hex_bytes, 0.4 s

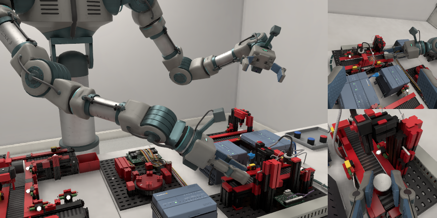R 174 342 600, 85 52 -7, -8 0 -100, 25. L 290 158 849, -21 29 -93, -95 -29 12, 96. Camera 417, 0 30 95, 100 0 0

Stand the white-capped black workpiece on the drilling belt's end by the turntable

8C27BD6DD8328117E6D8C800800800800800800000
